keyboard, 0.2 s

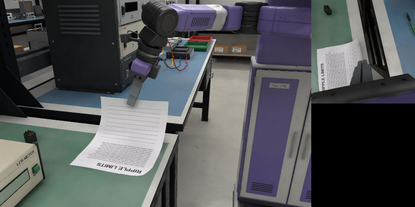R -76 305 760, -33 94 13, 23 -5 97, 2. Camera 1256, -1 38 92, 100 1 0

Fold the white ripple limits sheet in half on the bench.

> a1 r1 s2 i2 x2
